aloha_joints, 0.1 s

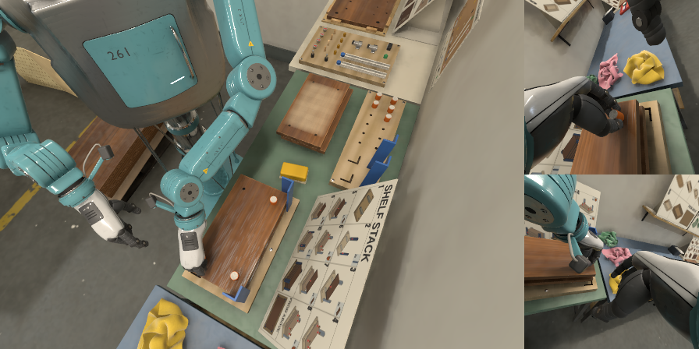R joints 17 30 -25 124 24 -84 44, 433 -163 221, -1 25 -97, 100 -1 -1, 47, tips 16 4 125, 16 89 125, 6 44 74. L joints 55 -2 -74 61 21 -58 51, 534 -73 128, 1 0 -100, -95 31 -1, 11, tips 14 -31 124, 24 -58 125, 6 -57 125. Torso joints 441. Base. Camera 719 62 808, -43 13 -89, 41 91 -6
[0.962, -0.042, -1.293, 1.056, 0.372, -1.020, 0.886, 0.12, 0.014, -0.031, 0.124, 0.024, -0.058, 0.125, 0.006, -0.057, 0.125, 0.301, 0.517, -0.429, 2.164, 0.418, -1.462, 0.768, 0.49, 0.016, 0.004, 0.125, 0.016, 0.089, 0.125, 0.006, 0.044, 0.074, 0.441, 0.000, 0.000, 0.000]

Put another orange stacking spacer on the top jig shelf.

[0.961, -0.042, -1.293, 1.056, 0.371, -1.020, 0.886, 0.00, 0.016, -0.041, 0.121, 0.023, -0.051, 0.123, 0.006, -0.054, 0.124, 0.301, 0.517, -0.429, 2.164, 0.418, -1.462, 0.768, 0.49, 0.016, 0.004, 0.125, 0.016, 0.089, 0.126, 0.006, 0.044, 0.074, 0.441, 0.000, 0.000, 0.000]
